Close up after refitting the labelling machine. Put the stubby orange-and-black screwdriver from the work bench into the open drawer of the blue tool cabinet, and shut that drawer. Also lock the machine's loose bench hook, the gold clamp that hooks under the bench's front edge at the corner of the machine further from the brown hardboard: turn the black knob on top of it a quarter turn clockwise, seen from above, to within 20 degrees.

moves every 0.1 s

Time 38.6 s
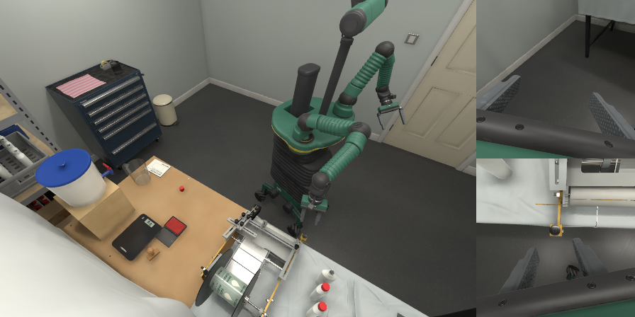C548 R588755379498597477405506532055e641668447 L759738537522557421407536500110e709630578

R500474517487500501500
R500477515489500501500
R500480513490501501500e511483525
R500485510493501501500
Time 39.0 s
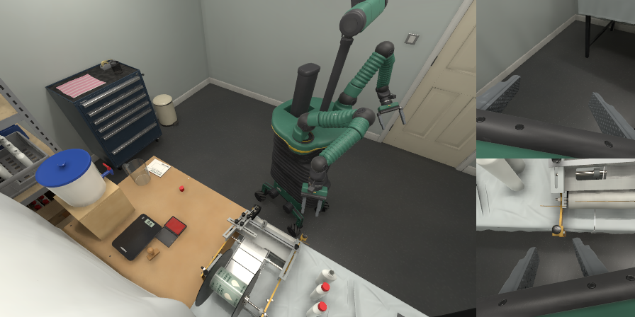C548 R589746385497592461405510531055e646657458 L759738537522557421407536500110e709630578

hold
R499498501499500500500
hold
hold
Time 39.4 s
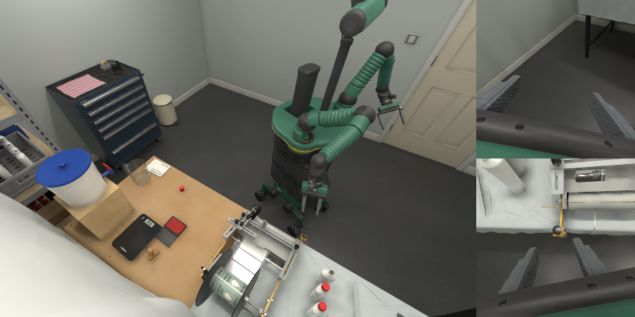C548 R589745386497591459405510531055e647656461 L759738537522557421407536500110e709630578

hold
hold
hold
hold
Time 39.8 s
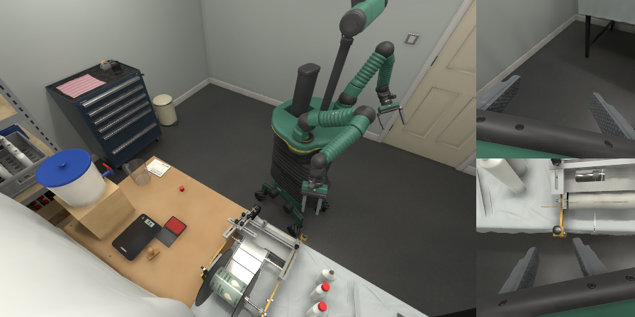C548 R589745386497591459405510531055e647656461 L759738537522557421407536500110e709630578

hold
hold
hold
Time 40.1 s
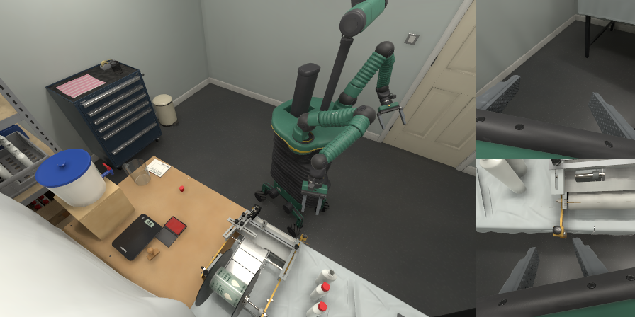C548 R589745386497591459405510531055e647656461 L759738537522557421407536500110e709630578

hold
hold
hold
hold
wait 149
done
